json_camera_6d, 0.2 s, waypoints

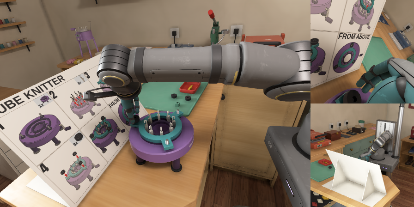R -64 34 521, 11 85 52, 0 -53 85, 36, tips 13 15 104, 17 64 105, 4 63 105. Base. Camera 425, -11 -85 -52
{"arm": {"position": [-0.064, 0.034, 0.521], "rotation": [-0.994, 0.090, 0.061, 0.005, -0.525, 0.851], "gripper": 0.036, "thumb": [0.013, 0.015, 0.104], "index": [0.017, 0.064, 0.105], "middle": [0.004, 0.063, 0.105]}, "base": [0.000, 0.000, 0.000]}

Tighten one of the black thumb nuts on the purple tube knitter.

{"arm": {"position": [-0.064, 0.034, 0.521], "rotation": [-0.883, 0.322, -0.341, -0.457, -0.424, 0.782], "gripper": 0.036, "thumb": [0.014, 0.015, 0.104], "index": [0.017, 0.064, 0.105], "middle": [0.004, 0.063, 0.105]}, "base": [0.000, -0.001, 0.000]}
